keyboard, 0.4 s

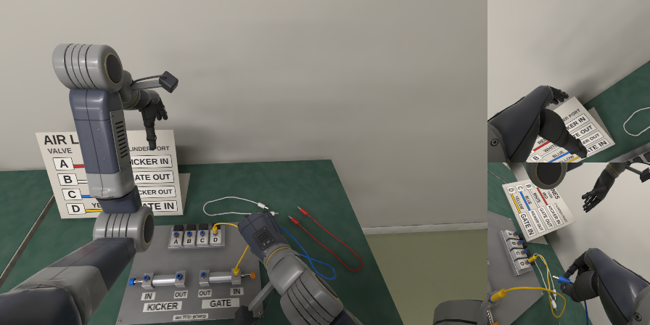R 19 514 240, -1 87 49, -57 -41 71, 2, tips 16 35 124, 16 59 126, 7 44 68, -10 42 60, -21 40 55. L -218 352 437, 0 100 0, 5 0 -100, 96, tips 15 12 123, 21 -106 124, 4 -106 125, -13 -107 122, -28 -104 102. Base. Camera 695, 0 74 68, 100 0 0

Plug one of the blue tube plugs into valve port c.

R> a37 f3 w17 i6 q10 l10 x2
